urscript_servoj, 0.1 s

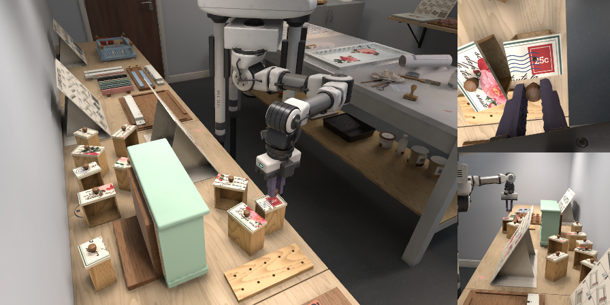R joints -67 96 82 96 84 97 105, 741 173 161, 1 0 -100, -71 70 0, 16. Torso joints 667. Base. Camera 1406 208 718, -81 -20 -55, -24 97 0
servoj([-1.1735, 1.6684, 1.4395, 1.6680, 1.4618, 1.6868, 1.8385])
rq_move(217)
set_torso([0.667])
set_base([0.000, 0.000, 0.0000])

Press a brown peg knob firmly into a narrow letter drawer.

servoj([-1.1974, 1.6495, 1.4508, 1.7283, 1.4703, 1.6783, 1.8467])
rq_move(255)
